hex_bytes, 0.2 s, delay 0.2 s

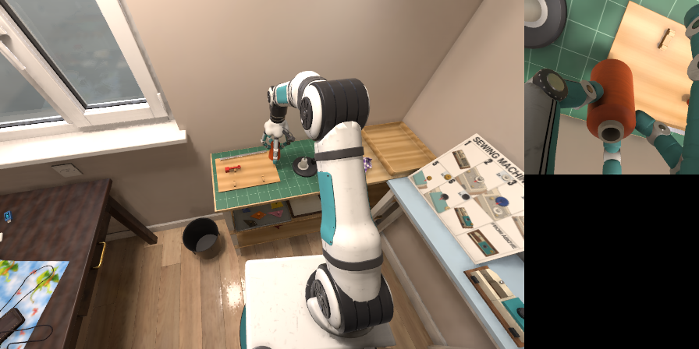R 61 680 669, 0 100 1, -93 -1 36, 38, tips 0 -26 145, 93 -30 143, 15 22 145, -15 22 145, -92 -30 144. Camera 838, 0 80 60, 100 0 0

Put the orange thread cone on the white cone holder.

72B5A47788008007FFDB8800800800800800800800800800800800800800800800
